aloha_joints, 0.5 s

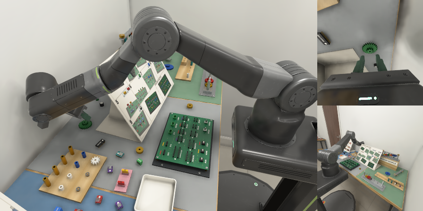R joints -21 74 40 -25 83 -52, 734 96 846, -9 -49 -87, 98 -18 0, 33. Torso joints 460. Camera 305 602 1372, 20 -76 -62, -97 -26 1
[-0.369, 1.288, 0.701, -0.439, 1.455, -0.899, 0.30, 0.460]

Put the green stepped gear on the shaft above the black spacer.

[-0.371, 1.306, 0.707, -0.452, 1.431, -0.901, 0.30, 0.460]
